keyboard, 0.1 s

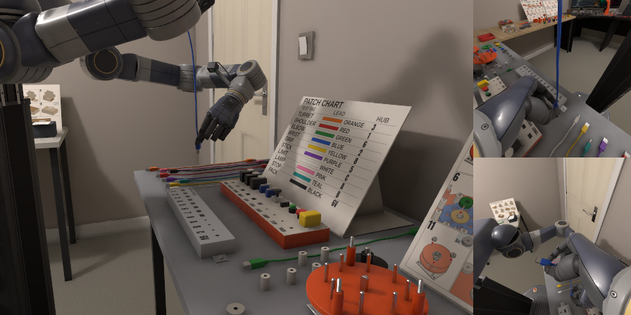R -155 -153 938, -69 71 11, 16 0 99, 2, tips 15 34 125, 16 57 126, 7 45 63, -10 43 56, -22 42 51. L -97 165 934, -55 83 7, 12 -1 99, 2, tips 15 -33 124, 16 -57 126, 6 -44 72, -10 -40 64, -21 -39 58. Base. Camera 316, 0 22 98, 100 0 0

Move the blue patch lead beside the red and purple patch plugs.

R> x2 L> x2 thumb 1 -2 -1 index 1 1 0 middle 0 0 -2 ring 0 0 -2
